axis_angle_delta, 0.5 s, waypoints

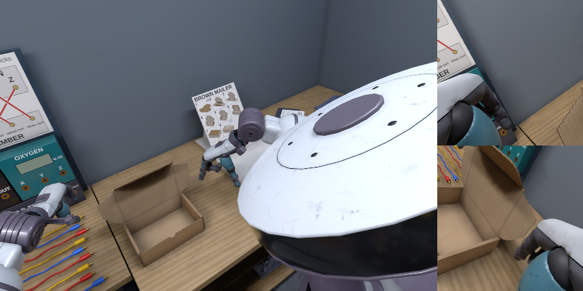R 670 -175 133, -5 7 -100, 82 57 0, 82, tips 22 -13 152, 22 125 154, 9 54 93. L 800 278 186, 37 -25 -89, -87 24 -43, 30, tips 21 -23 153, 22 -93 154, 9 -54 93. Base. Camera 16 202 808, 70 -42 -57, -56 -82 -9

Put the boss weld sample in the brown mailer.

right gripper: 8.3; thumb: 0.0 0.0 0.0; index: 0.0 0.4 -0.2; middle: 0.0 0.0 0.0
left position: 0.0 0.0 0.0; gripper: 3.1; thumb: 0.0 0.1 0.0; index: 0.0 0.0 0.0; middle: 0.0 0.0 0.0
base: -7.4 -0.1 0.0
